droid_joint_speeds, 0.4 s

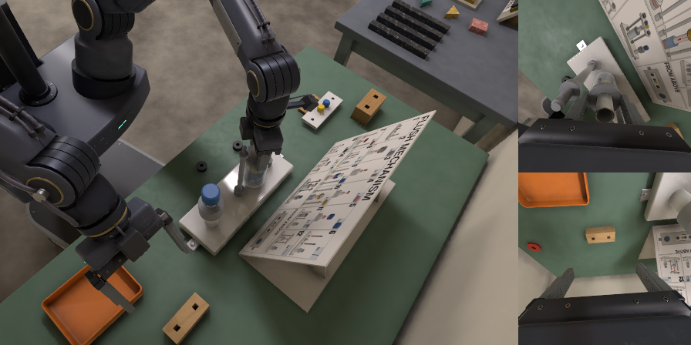R joints -31 20 -29 104 -34 29 34, 554 -228 184, 56 -8 -83, 15 99 0, 110. L joints -5 47 21 69 -35 77 -105, 564 97 139, 0 0 -100, 68 -74 0, 56. Torso joints 405. Base. Camera 714 -297 758, -17 49 -86, 86 50 11

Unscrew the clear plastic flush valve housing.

[0.00, 0.00, 0.00, 0.00, 0.00, 0.00, 0.00, 0.00, -0.24, -0.05, -0.44, 0.01, 0.31, -0.10, 2.05, 0.55, 0.000, 0.000, 0.000, 0.000]
